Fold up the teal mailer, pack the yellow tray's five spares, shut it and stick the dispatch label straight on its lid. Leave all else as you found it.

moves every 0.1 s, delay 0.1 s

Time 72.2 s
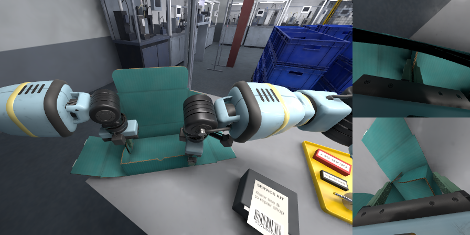C541 R515594313504596528485529405110e589536291 L452599319498599515599500514012e386531277 E500541

hold
L500499500
L500493499
L500485498
L500472497e498485495
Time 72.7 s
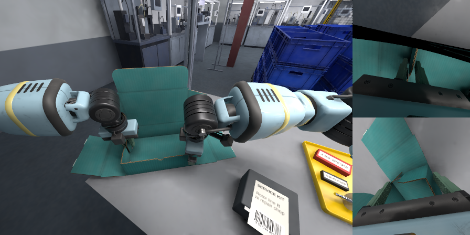C541 R515594313504596528485529405110e589536291 L452598319498599514599500513020e386530277 E500541

L499460496500500499496e497479492
L492459493499500497500
L483466490499500495493
L470479487499500491500
L460492484498500488492
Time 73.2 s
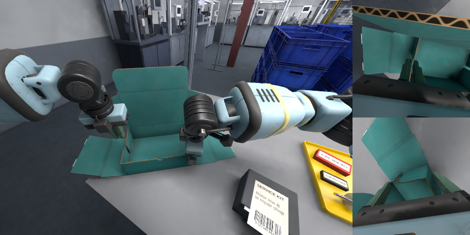C541 R515594313504596529485529405110e589536291 L449579315502599514599496513008e380523270 E500541

L455499483498501486500
L457502483498501485500
L461507484498500486500
L464511486498500488500
L467516486498501488500
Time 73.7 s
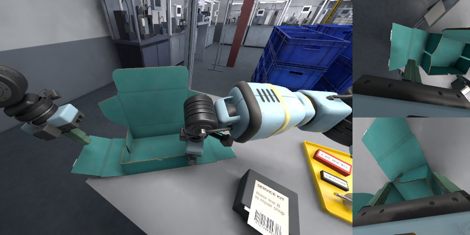C541 R516594313504596529485529405110e589536291 L426578306528595512595471513000e360534243 E500541

L470520484498501488500
L471521483498500489500
L474519485498500490500
L484511492499500493500
L495504498
